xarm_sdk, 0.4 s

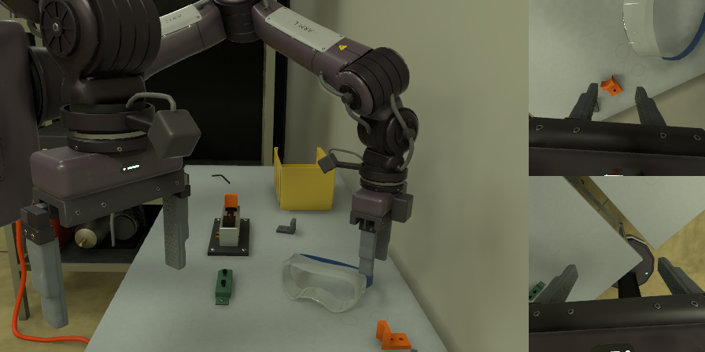R 441 48 254, 0 0 -100, 0 -100 0, 110. L 499 455 131, 0 0 -100, -8 100 0, 51. Base. Camera 751 -150 460, -59 75 -30, 78 62 2
right.set_servo_cartesian([440.9, 47.5, 254.5, 179.9, 0.1, 0.0])
right.set_gripper_position(850)
left.set_servo_cartesian([498.9, 455.2, 130.6, -180.0, 0.0, -175.7])
left.set_gripper_position(390)
base.move(0.0, 0.0, 0.0)

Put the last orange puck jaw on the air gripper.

right.set_servo_cartesian([441.0, 47.5, 254.4, 179.9, 0.1, 0.0])
left.set_servo_cartesian([516.2, 451.3, 105.9, -179.9, -0.3, -159.9])
base.move(-0.2, 0.0, 0.0)
